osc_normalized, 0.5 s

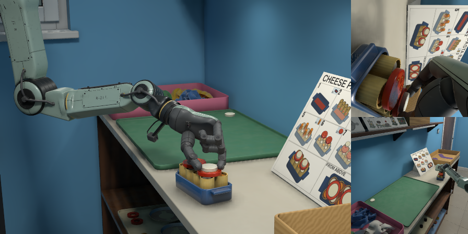R 245 -568 86, -49 -71 -50, 83 -56 -2, 20, tips 19 29 149, 20 82 151, 9 53 81, -14 50 72. Base. Camera -686 -1455 501, 66 71 -23, 73 -68 -2

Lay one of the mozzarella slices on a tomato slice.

[0.000, 0.000, 0.000, 0.000, 0.000, 0.000, 0.52, -0.008, -0.082, 0.007, -0.013, 0.078, 0.006, 0.000, 0.000, 0.000, 0.000, 0.000, 0.000, 0.000, 0.000, 0.000]
